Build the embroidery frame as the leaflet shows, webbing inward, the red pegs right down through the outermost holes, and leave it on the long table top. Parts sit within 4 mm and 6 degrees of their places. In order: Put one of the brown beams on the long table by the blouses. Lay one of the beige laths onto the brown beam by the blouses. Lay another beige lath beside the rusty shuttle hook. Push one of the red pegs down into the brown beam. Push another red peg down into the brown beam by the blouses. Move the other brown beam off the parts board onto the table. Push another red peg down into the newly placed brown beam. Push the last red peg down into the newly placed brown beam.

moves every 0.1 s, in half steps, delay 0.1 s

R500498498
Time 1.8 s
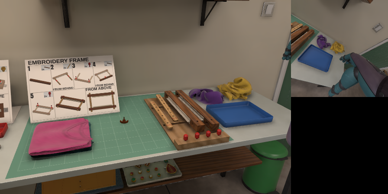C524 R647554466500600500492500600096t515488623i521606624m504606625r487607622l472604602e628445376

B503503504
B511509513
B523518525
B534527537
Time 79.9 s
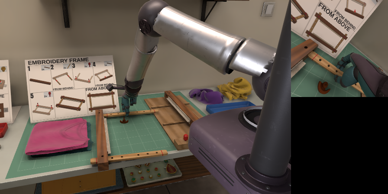C524 R478630499499600499475501597019t515529624i524563625m506563625r490543556l478542551e508513416

R491498496
R493498496
R493498496
R491496496
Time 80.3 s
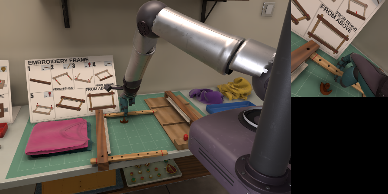C524 R476631498499600499475501597019t515529624i524563625m506563625r490543556l478542551e507514415

R489496496
R489496496
R491496496
R491498496
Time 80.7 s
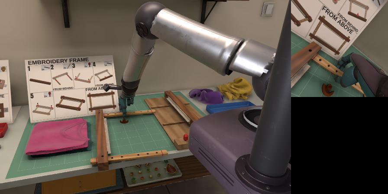C524 R474630498499600499475501597019t515529624i524563625m506563625r490543556l478542551e506515414

R493498496
R493498496
R493498496t503521493i498487496
R493498494
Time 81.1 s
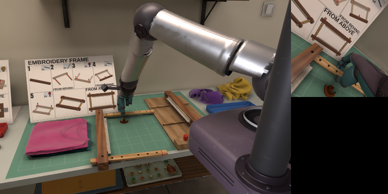C524 R473630497499600499475501597019t515529624i524563625m506563625r490543556l478542551e505516413

R493498494
R493498494
hold
hold
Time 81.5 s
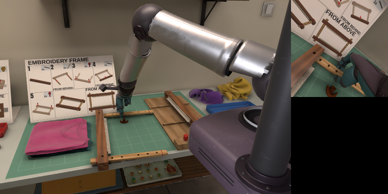C524 R471630497499600499475501597019t516529624i523563625m506562625r490543556l478542551e504516412

hold
hold
R498500500
R496500499
R494498499
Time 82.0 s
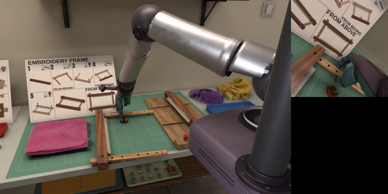C524 R471630497499600499475501597019t516529624i523563625m506562625r490543556l478542551e504517412

R492496498
R492496498
R490496498
R491498496
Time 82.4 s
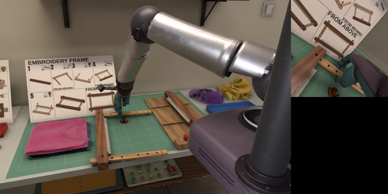C524 R469630497499600499475501597019t516529624i523563625m506562625r490543556l478542551e503517411

R491498496
R493498496
R493498496
R493498496
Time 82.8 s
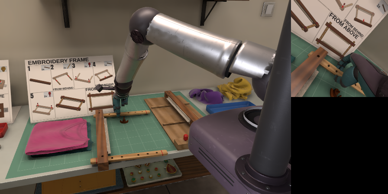C524 R467630496499600499475501597019t516529624i523563625m506562625r490543556l478542551e502518410

R492498498
R492498498
R492498498
hold
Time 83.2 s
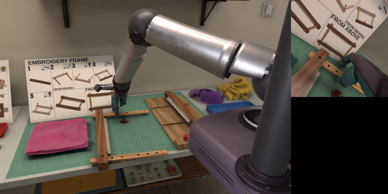C524 R466630496499600499475501597019t516529624i523562625m506562625r490543556l478542551e501519409

R496498497
hold
hold
hold
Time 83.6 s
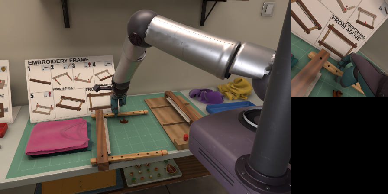C524 R465630496499600499475501597019t516529624i523562625m506562625r490543556l478542551e501520409

R500498498
R498498498
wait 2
Rt501521493
hold
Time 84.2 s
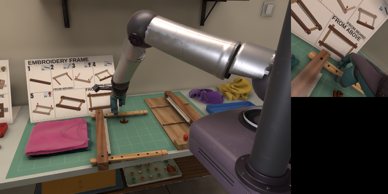C524 R464630496499600499475501597019t515529624i523562625m506562625r490543556l478542551e501520409

hold
Rt501511497i499494498m500495498
Rt501500500i500499500m500499500
Rt500498500i500502500m500502500
Rt500496500i500504500m500504500
Rt500495500i500507500m500507500r500499502l500499501
Ri500506500m500506500r500498504l501497503
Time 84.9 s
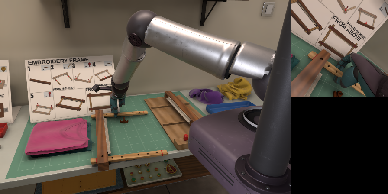C524 R464630496499600499475501597024t515526624i523564625m506564625r490543556l478542551e501520409

Rt500499500r500499503l500498504
Rr500499506l501498506
hold
Rr500499505l501500504
